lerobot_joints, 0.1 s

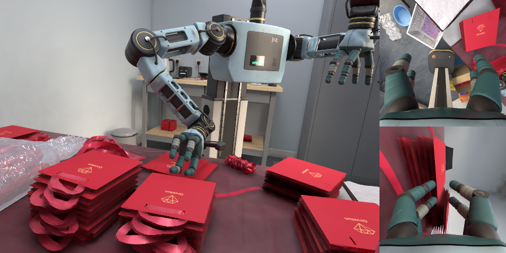R joints 32 82 -91 117 -31 -89 135, 398 -504 824, 71 -68 -17, 12 -12 99, 24, tips 19 -20 131, 19 20 131, -19 20 131, -19 -20 131. L joints 93 8 -73 77 -91 108 -21, 475 -14 1038, 0 0 -100, 0 -100 0, 112, tips 19 66 131, 19 -66 131, -19 -66 131, -19 66 131. Torso joints 658. Camera 893 -769 1057, -84 48 -25, 48 87 6
{"right_j1.pos": 32.0, "right_j2.pos": 82.2, "right_j3.pos": -91.1, "right_j4.pos": 117.2, "right_j5.pos": -31.4, "right_j6.pos": -88.7, "right_j7.pos": 135.3, "right_grip.pos": 22, "right_thumb_x.pos": 18.6, "right_thumb_y.pos": -20.4, "right_thumb_z.pos": 130.8, "right_index_x.pos": 18.6, "right_index_y.pos": 20.0, "right_index_z.pos": 130.9, "right_middle_x.pos": -18.6, "right_middle_y.pos": 20.0, "right_middle_z.pos": 130.6, "right_ring_x.pos": -18.6, "right_ring_y.pos": -20.0, "right_ring_z.pos": 130.6, "left_j1.pos": 93.0, "left_j2.pos": 8.2, "left_j3.pos": -73.2, "left_j4.pos": 77.4, "left_j5.pos": -90.8, "left_j6.pos": 107.5, "left_j7.pos": -20.5, "left_grip.pos": 100, "left_thumb_x.pos": 18.6, "left_thumb_y.pos": 66.1, "left_thumb_z.pos": 131.0, "left_index_x.pos": 18.6, "left_index_y.pos": -66.1, "left_index_z.pos": 131.0, "left_middle_x.pos": -18.6, "left_middle_y.pos": -66.1, "left_middle_z.pos": 131.0, "left_ring_x.pos": -18.6, "left_ring_y.pos": 66.2, "left_ring_z.pos": 131.0, "t1.pos": 658.0}

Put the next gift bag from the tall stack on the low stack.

{"right_j1.pos": 30.4, "right_j2.pos": 84.4, "right_j3.pos": -91.9, "right_j4.pos": 117.4, "right_j5.pos": -31.9, "right_j6.pos": -90.1, "right_j7.pos": 138.2, "right_grip.pos": 22, "right_thumb_x.pos": 18.6, "right_thumb_y.pos": -20.9, "right_thumb_z.pos": 130.8, "right_index_x.pos": 18.6, "right_index_y.pos": 19.9, "right_index_z.pos": 130.8, "right_middle_x.pos": -18.6, "right_middle_y.pos": 19.9, "right_middle_z.pos": 130.6, "right_ring_x.pos": -18.6, "right_ring_y.pos": -20.1, "right_ring_z.pos": 130.5, "left_j1.pos": 93.0, "left_j2.pos": 8.2, "left_j3.pos": -73.2, "left_j4.pos": 77.4, "left_j5.pos": -90.8, "left_j6.pos": 107.5, "left_j7.pos": -20.5, "left_grip.pos": 100, "left_thumb_x.pos": 18.6, "left_thumb_y.pos": 66.1, "left_thumb_z.pos": 131.0, "left_index_x.pos": 18.6, "left_index_y.pos": -66.1, "left_index_z.pos": 131.0, "left_middle_x.pos": -18.6, "left_middle_y.pos": -66.1, "left_middle_z.pos": 131.0, "left_ring_x.pos": -18.6, "left_ring_y.pos": 66.2, "left_ring_z.pos": 131.0, "t1.pos": 658.0}
